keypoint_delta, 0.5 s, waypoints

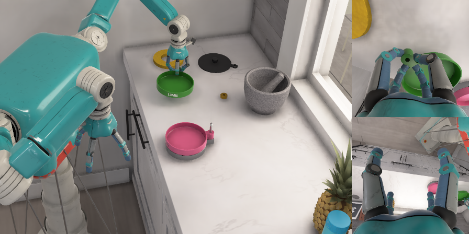R -171 923 928, 0 100 0, 35 0 94, 126, tips 0 -73 123, 72 0 123, 0 72 123, -72 0 123. L 32 1209 1685, 0 100 0, 100 0 -1, 12, tips 0 14 123, 26 0 125, 0 -11 120, -12 0 122. Base. Camera 1284, 1 66 75, 100 -2 0

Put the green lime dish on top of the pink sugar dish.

R500500500 L534477395489499488515500503t501475482i456502468m504524482r528502480 B500500500
